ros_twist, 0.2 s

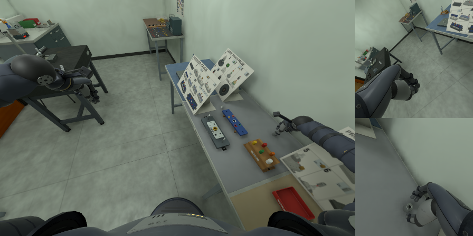R 548 -642 46, 0 0 -100, 73 -68 0, 39, tips 15 20 125, 23 74 126, 6 73 126, -10 40 66, -21 39 60. L 518 360 331, 0 -1 -100, -99 -17 0, 0, tips 15 -45 123, 24 -50 125, 6 -51 125, -10 -43 56, -22 -42 51. Base. Head 0 50. Camera 127 0 677, 64 0 -77, 0 -100 0

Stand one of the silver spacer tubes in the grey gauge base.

right_twist: {linear: {x: -0.003, y: 0.009, z: -0.055}, angular: {x: 0.00, y: 0.00, z: 0.00}}
right_gripper: {position: 0.038}
right_thumb: {thumb_x: 0.000, thumb_y: 0.000, thumb_z: 0.000}
right_index: {index_x: 0.000, index_y: 0.000, index_z: 0.000}
right_middle: {middle_x: 0.000, middle_y: 0.000, middle_z: 0.000}
right_ring: {ring_x: 0.000, ring_y: 0.000, ring_z: 0.000}
right_little: {little_x: 0.000, little_y: 0.000, little_z: 0.000}
left_twist: {linear: {x: 0.000, y: 0.000, z: 0.000}, angular: {x: 0.00, y: 0.00, z: 0.00}}
left_gripper: {position: 0.000}
left_thumb: {thumb_x: 0.000, thumb_y: 0.000, thumb_z: 0.000}
left_index: {index_x: 0.000, index_y: 0.000, index_z: 0.000}
left_middle: {middle_x: 0.000, middle_y: 0.000, middle_z: 0.000}
left_ring: {ring_x: 0.000, ring_y: 0.000, ring_z: 0.000}
left_little: {little_x: 0.000, little_y: 0.000, little_z: 0.000}
cmd_vel: {linear: {x: 0.000, y: 0.000}, angular: {z: 0.00}}
head: {pan: 0.00, tilt: 0.00}
